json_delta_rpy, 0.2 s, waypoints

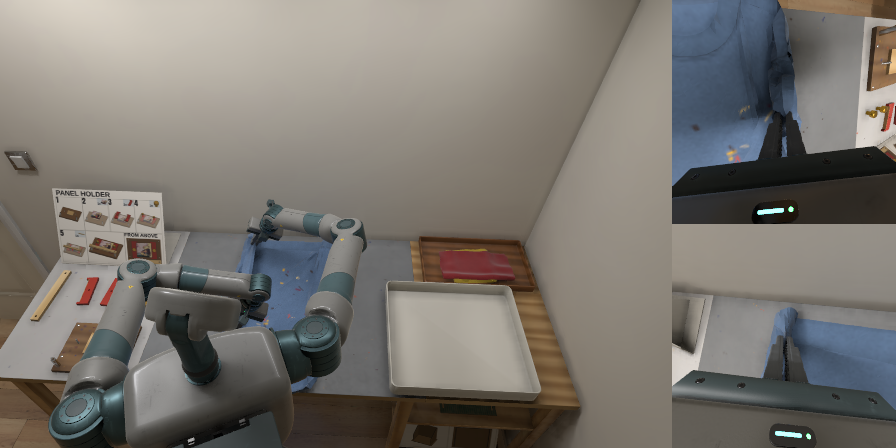R 823 -240 54, 45 28 -85, -30 -85 -44, 5. L 461 -73 51, 18 41 -90, 36 82 45, 8. Base. Camera -410 -81 1349, 66 -27 -70, -37 -93 2

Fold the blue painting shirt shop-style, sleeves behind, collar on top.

{"right": {"position": {"x": 0.6, "y": -0.4, "z": -1.1}, "rotation": {"roll": 0.3, "pitch": -0.3, "yaw": 0.0}, "grip": 0.03}, "left": {"position": {"x": -1.2, "y": -0.7, "z": -1.7}, "rotation": {"roll": 0.2, "pitch": -0.3, "yaw": 0.0}, "grip": 0.04}, "base": {"forward": 0.1, "left": 0.0, "turn_left": 0.0}}
